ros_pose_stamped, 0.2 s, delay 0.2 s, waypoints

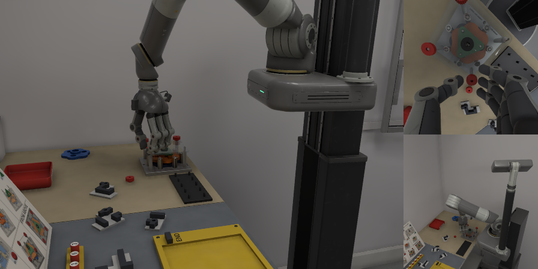R 467 -85 99, 0 0 -100, -68 73 0, 31, tips 0 -28 175, 30 25 178, 0 27 178, -30 25 178. Base. Camera 500 1081 467, -16 -95 -28, -99 16 2
pose: {position: {x: 0.4665, y: -0.0849, z: 0.0985}, orientation: {x: -0.365, y: 0.931, z: 0.000, w: 0.000}}
gripper: {position: 0.0312}
thumb: {thumb_x: 0.0000, thumb_y: -0.0280, thumb_z: 0.1754}
index: {index_x: 0.0303, index_y: 0.0254, index_z: 0.1778}
middle: {middle_x: 0.0000, middle_y: 0.0265, middle_z: 0.1780}
ring: {ring_x: -0.0303, ring_y: 0.0255, ring_z: 0.1778}
base: {forward: 0.0000, left: 0.0000, turn_left: 0.000}

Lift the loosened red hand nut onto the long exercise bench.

pose: {position: {x: 0.4658, y: -0.0855, z: 0.0984}, orientation: {x: -0.384, y: 0.924, z: 0.000, w: 0.000}}
gripper: {position: 0.0086}
thumb: {thumb_x: 0.0000, thumb_y: -0.0170, thumb_z: 0.1753}
index: {index_x: 0.0303, index_y: 0.0144, index_z: 0.1778}
middle: {middle_x: 0.0000, middle_y: 0.0145, middle_z: 0.1779}
ring: {ring_x: -0.0303, ring_y: 0.0145, ring_z: 0.1778}
base: {forward: 0.0002, left: 0.0000, turn_left: 0.000}
